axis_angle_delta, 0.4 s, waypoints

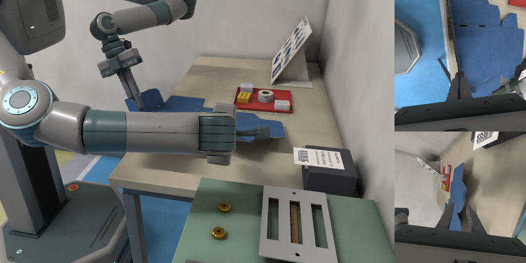R 729 -191 892, -1 86 -50, -2 -50 -86, 38. L 422 -34 876, 42 -21 -88, 91 11 41, 3. Base. Camera 806 -909 1313, -19 85 -50, 98 21 -1

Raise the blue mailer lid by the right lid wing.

right position: -0.2 3.5 -2.1; rotation: 0.51 0.78 0.38 0.2; gripper: 4.3
left position: 0.0 0.0 0.0; rotation: -0.97 0.16 0.20 0.4; gripper: 0.0
base: 0.0 0.0 0.0
